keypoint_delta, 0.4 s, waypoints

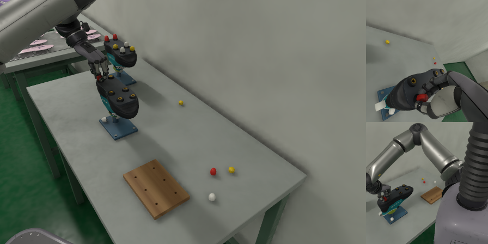R -260 436 809, -1 100 0, 89 1 -46, 11, tips 13 26 104, 20 49 105, 5 50 105, -8 34 55. Base. Camera 619, 1 61 80, 100 -2 0

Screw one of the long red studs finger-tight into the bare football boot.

R499500500524501506481500497t501512496i498494498m500494497r500500497 B500501501
